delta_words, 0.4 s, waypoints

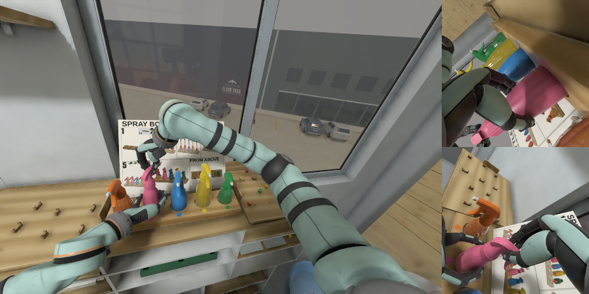R -180 293 352, -1 100 2, -94 -2 34, 8, tips 13 30 105, 17 51 105, 4 49 106. L -183 392 338, -24 17 96, -97 0 -24, 43, tips 13 -10 105, 18 -67 105, 4 -63 105. Base. Head -31 19. Camera 489, 5 49 87, 99 -10 0

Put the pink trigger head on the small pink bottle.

R right 3 down 2 near 1 cw 15 close 8t500516494i499490496m500492496 L left 1 down 1 tipaway 0 close 15t503483498i500511499m501506499 B500500500
